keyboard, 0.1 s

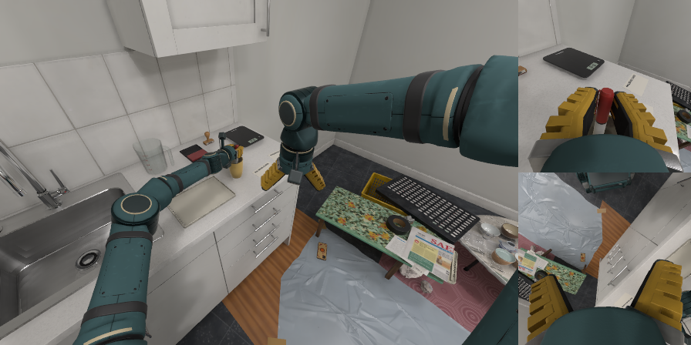R 79 346 363, 0 100 0, -100 0 1, 87. L -105 521 797, 37 26 89, 92 0 -38, 17. Camera 658, 0 64 77, 100 0 0

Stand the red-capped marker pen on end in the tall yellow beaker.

L> f1 x4
